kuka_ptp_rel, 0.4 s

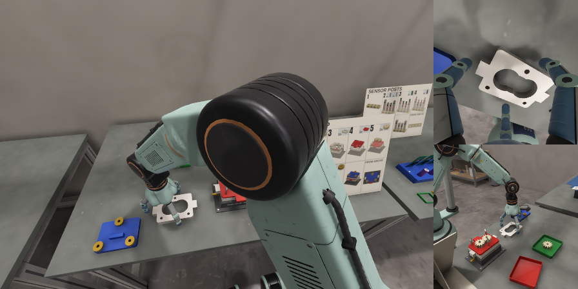R joints -35 24 103 -9 44 136, 379 278 29, -1 0 -100, -10 -100 1, 126, tips 0 -71 147, 61 35 147, -61 35 147. Torso joints 187. Base. Camera 57 189 619, 69 -19 -70, -27 -96 0

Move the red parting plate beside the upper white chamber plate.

PTP_REL {A1 -0.06, A2 -7.81, A3 -2.59, A4 1.22, A5 10.15, A6 -3.32}
GRIP(128.2)
